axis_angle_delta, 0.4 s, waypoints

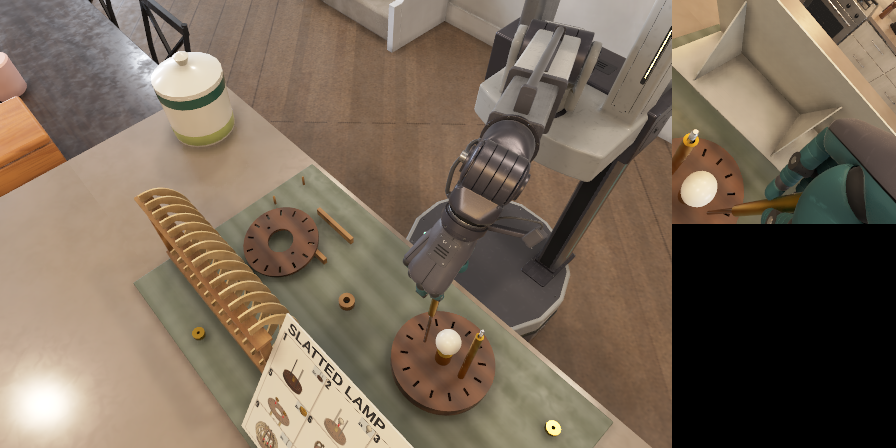R 683 236 1180, -19 -9 -98, 98 7 -20, 0, tips 16 37 123, 24 56 121, 5 46 120, -8 28 64, -17 31 56. Base. Camera 1025 435 1889, -35 -46 -81, -76 65 -5

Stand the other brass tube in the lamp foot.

position: 0.0 0.1 -1.1; thumb: 0.1 1.2 -0.5; index: -0.2 -0.9 -0.3; middle: 0.1 -0.2 -0.2; ring: 0.0 0.0 -0.1; little: 0.0 0.0 0.1
base: 0.0 0.0 0.0
